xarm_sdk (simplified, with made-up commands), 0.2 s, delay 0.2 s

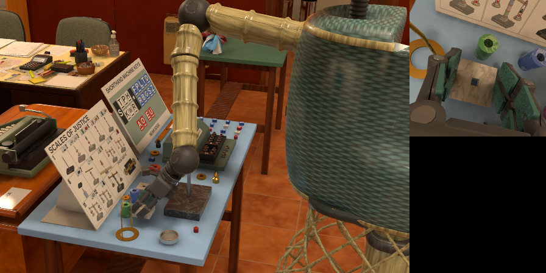R 618 108 53, 59 11 -80, 18 -98 0, 57. Base. Camera -141 1404 997, 35 -83 -42, -92 -40 3
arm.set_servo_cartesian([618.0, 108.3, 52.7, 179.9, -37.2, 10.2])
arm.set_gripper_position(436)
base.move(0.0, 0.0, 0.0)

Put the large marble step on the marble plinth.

arm.set_servo_cartesian([613.0, 104.3, 122.8, 179.6, -24.5, 13.5])
arm.set_gripper_position(386)
